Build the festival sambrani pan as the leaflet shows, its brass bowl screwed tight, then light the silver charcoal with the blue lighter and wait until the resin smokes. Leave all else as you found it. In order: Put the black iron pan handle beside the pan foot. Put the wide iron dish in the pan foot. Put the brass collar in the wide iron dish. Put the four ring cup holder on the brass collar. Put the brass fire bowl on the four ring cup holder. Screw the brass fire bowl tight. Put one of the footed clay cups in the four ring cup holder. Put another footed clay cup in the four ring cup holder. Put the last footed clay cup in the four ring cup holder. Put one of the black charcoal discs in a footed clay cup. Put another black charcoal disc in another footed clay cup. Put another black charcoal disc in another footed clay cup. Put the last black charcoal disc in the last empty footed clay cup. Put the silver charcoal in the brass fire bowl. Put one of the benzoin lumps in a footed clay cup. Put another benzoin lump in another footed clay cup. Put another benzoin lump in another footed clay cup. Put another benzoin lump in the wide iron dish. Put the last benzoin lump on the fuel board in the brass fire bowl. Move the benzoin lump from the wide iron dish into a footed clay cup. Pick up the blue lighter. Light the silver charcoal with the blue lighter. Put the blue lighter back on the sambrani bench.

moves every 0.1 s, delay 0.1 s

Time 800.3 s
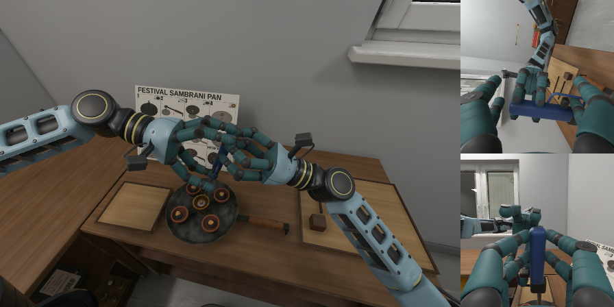C545 R500557316407469522523499597017t518484631i519517630m481516630r481483630e592605246 L495558308593529479468594488103t518560631i519440631m481440631r481560631e381552277 E512545

hold
hold
hold
hold
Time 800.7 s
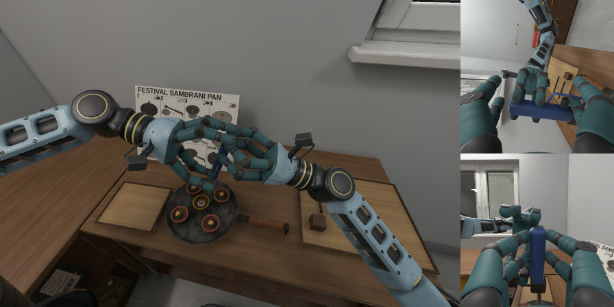C545 R500557316407469522523499597017t518484631i519517630m481516630r481483630e592605246 L495558308593529479468594488103t518560631i519440631m481440631r481560631e381552277 E512545

hold
hold
hold
hold
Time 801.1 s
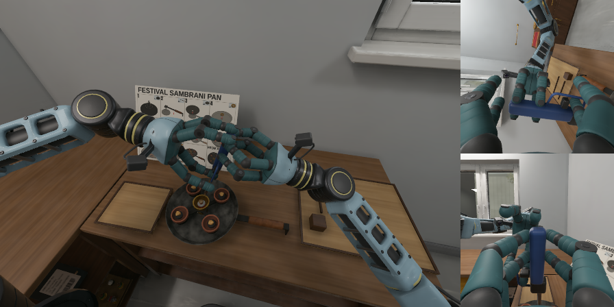C545 R500557316407469522523499597017t518484631i519517630m481516630r481483630e592605246 L495558308593529479468594488103t518560631i519440631m481440631r481560631e381552277 E512545

hold
hold
hold
hold
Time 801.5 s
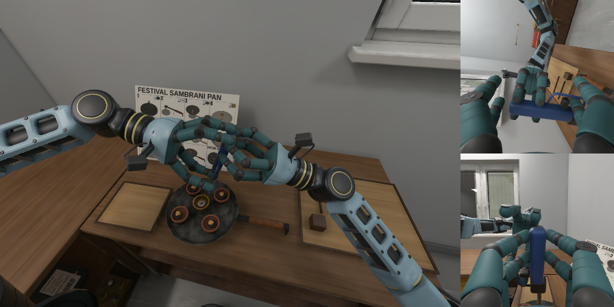C545 R500557316407469522523499597017t518484631i519517630m481516630r481483630e592605246 L495558308593529479468594488103t518560631i519440631m481440631r481560631e381552277 E512545

hold
hold
hold
hold
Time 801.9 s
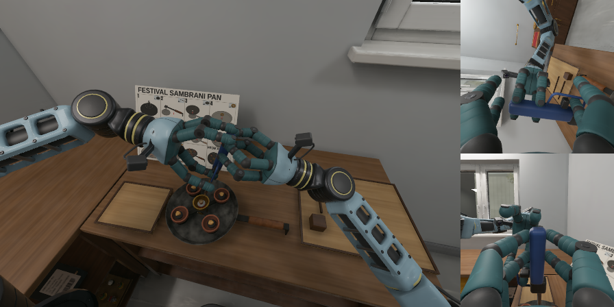C545 R500557316407469522523499597017t518484631i519517630m481516630r481483630e592605246 L495558308593529479468594488103t518560631i519440631m481440631r481560631e381552277 E512545

hold
hold
hold
hold
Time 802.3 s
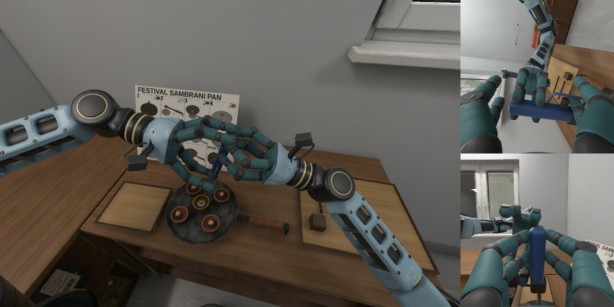C545 R500557316407469522523499597017t518484631i519517630m481516630r481483630e592605246 L495558308593529479468594488103t518560631i519440631m481440631r481560631e381552277 E512545

hold
hold
hold
hold
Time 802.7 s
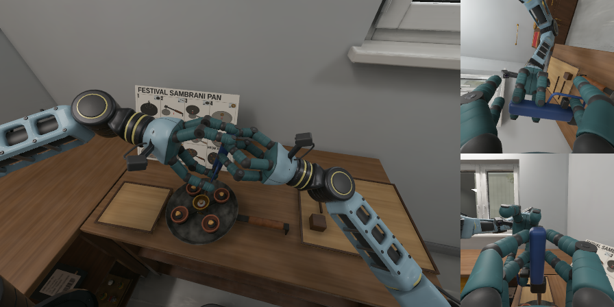C545 R500557316407469522523499597017t518484631i519517630m481516630r481483630e592605246 L495558308593529479468594488103t518560631i519440631m481440631r481560631e381552277 E512545

hold
hold
hold
hold
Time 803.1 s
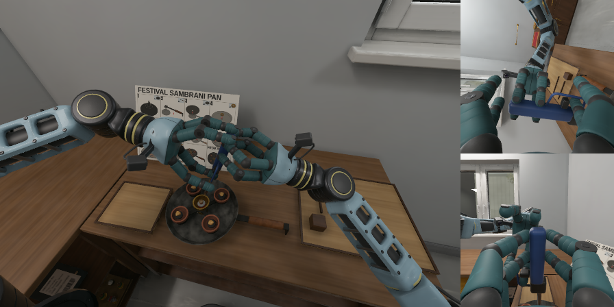C545 R500557316407469522523499597017t518484631i519517630m481516630r481483630e592605246 L495558308593529479468594488103t518560631i519440631m481440631r481560631e381552277 E512545

hold
hold
hold
hold
